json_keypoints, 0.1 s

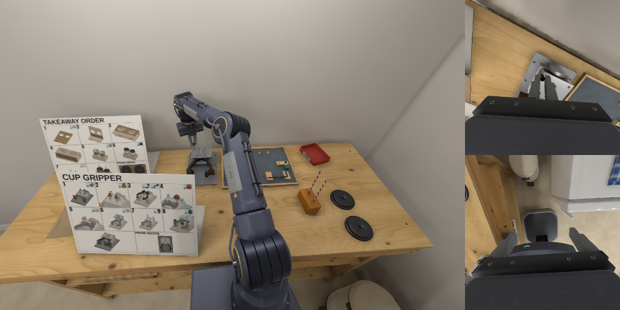R 373 -49 254, 0 0 -100, 0 -100 0, 110. L -144 768 106, 0 0 -100, 95 31 0, 9. Base. Head 84 45. Camera -21 83 687, 8 70 -71, 99 -11 0
{"right": {"points": [373.2, -49.2, 374.0, 373.0, 15.6, 253.9, 373.0, -114.4, 254.1]}, "left": {"points": [-144.1, 767.7, 225.6, -130.1, 772.7, 105.6, -157.5, 763.6, 105.5]}, "base": [0.0, 0.0, 0.000], "head": [1.464, 0.784]}

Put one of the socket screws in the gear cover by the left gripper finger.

{"right": {"points": [373.1, -49.3, 374.0, 373.0, 15.6, 254.0, 373.0, -114.4, 254.1]}, "left": {"points": [-144.0, 766.8, 222.6, -134.1, 770.5, 102.7, -153.3, 764.1, 102.6]}}
